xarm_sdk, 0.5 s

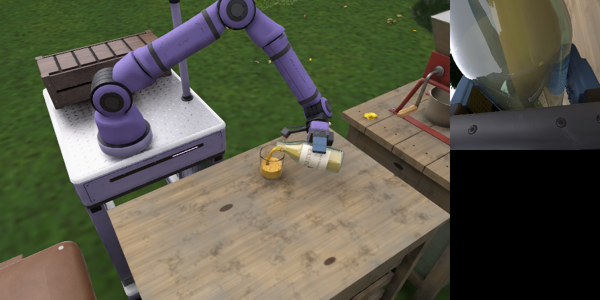R 717 386 115, 74 -64 -23, -20 11 -97, 70. Camera 1242 -205 809, -67 35 -66, 50 87 -4
arm.set_servo_cartesian([716.6, 386.1, 114.8, -103.1, -2.8, -130.3])
arm.set_gripper_position(635)

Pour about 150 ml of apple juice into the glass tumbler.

arm.set_servo_cartesian([716.0, 386.1, 118.4, -103.0, -1.5, -130.4])
arm.set_gripper_position(543)
